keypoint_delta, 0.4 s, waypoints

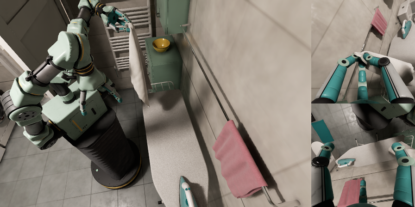R -247 493 401, 0 100 0, 58 0 81, 142, tips 0 -82 147, 71 41 147, -71 41 147. L -141 382 738, 82 31 -48, -57 33 -76, 0, tips 0 8 147, 6 -6 148, -5 -6 148. Camera 2005, -4 80 60, 100 4 0

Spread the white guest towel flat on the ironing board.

R500500500500500500500500500 L500500500477513469523486530t500471480i467521469m533522469
